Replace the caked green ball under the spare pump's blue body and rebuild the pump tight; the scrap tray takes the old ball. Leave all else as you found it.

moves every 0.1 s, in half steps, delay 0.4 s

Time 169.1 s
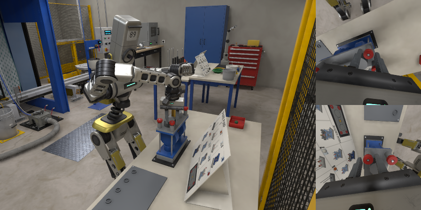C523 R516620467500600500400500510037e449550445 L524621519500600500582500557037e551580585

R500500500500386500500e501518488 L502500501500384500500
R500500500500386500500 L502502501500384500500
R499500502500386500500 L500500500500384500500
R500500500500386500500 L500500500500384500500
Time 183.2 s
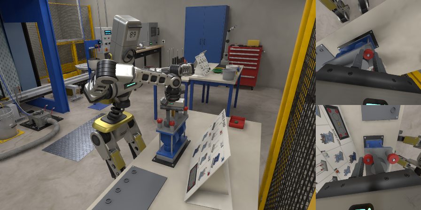C523 R516621467500600500404500527033e450550445 L524621519500600500591500541027e551580585

R501484498500502500500 L500482500
R499466497 L501464503e496476502
R497448498500498500500 L500444507500498500500e492452509
R484440494500484500500 L503436521500484500500e490448522
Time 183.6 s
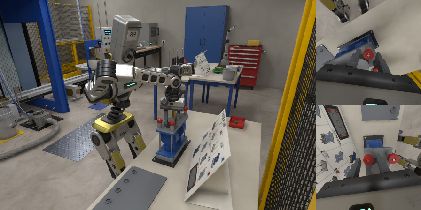C523 R516621467500600500404500527045e450550445 L524621519500600500591500541044e551580585

R458446484500456500500 L510444550500456500500e493464550
R430458475500428500500 L518454574500428500500e491472578
R410460473500406500500 L523452588500406500500e480460599
R402462473500394500500 L521452584500394500500e473462595
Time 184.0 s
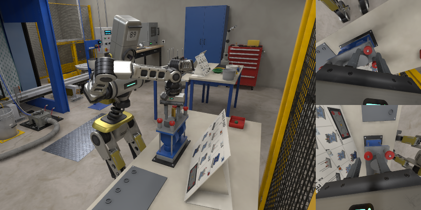C523 R516613466500600500404500526045e448548446 L524612520500600500591500542044e550575585

R406466471500388500500 L513462571502390501500e476478575
R422474472501394503500 L508478549502396501500e482488553
R446482476501412503500 L506490523502412501500e487488527
R468488486499436502500 L503498507500436500500
